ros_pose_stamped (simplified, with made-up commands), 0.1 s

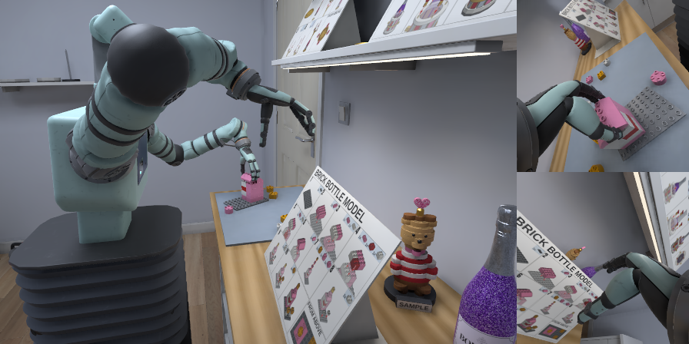R 413 -265 383, 16 -27 -95, 93 -27 23, 81, tips 13 -10 103, 18 89 104, 3 89 105. L 435 330 117, -2 0 -100, -44 90 1, 59, tips 13 -5 104, 18 -77 106, 3 -76 105. Base. Camera 228 -883 504, 19 94 -29, 98 -20 -2
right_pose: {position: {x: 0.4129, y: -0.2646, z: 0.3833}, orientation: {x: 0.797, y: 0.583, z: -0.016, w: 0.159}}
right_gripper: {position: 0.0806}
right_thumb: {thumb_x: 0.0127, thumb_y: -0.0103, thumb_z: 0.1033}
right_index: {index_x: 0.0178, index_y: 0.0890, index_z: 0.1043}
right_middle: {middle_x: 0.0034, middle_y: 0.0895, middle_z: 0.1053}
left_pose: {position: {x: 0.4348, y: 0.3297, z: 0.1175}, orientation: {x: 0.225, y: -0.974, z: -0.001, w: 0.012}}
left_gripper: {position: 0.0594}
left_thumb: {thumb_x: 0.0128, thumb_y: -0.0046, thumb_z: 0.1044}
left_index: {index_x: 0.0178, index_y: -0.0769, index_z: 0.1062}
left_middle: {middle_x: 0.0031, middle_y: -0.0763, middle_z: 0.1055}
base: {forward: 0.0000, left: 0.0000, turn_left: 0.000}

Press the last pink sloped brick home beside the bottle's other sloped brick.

right_pose: {position: {x: 0.4130, y: -0.2647, z: 0.3832}, orientation: {x: 0.797, y: 0.583, z: -0.016, w: 0.160}}
right_thumb: {thumb_x: 0.0126, thumb_y: -0.0102, thumb_z: 0.1033}
left_pose: {position: {x: 0.4359, y: 0.3300, z: 0.1159}, orientation: {x: 0.221, y: -0.975, z: 0.002, w: 0.009}}
left_gripper: {position: 0.0435}
left_thumb: {thumb_x: 0.0137, thumb_y: -0.0257, thumb_z: 0.1024}
left_index: {index_x: 0.0178, index_y: -0.0659, index_z: 0.1062}
left_middle: {middle_x: 0.0041, middle_y: -0.0653, middle_z: 0.1035}
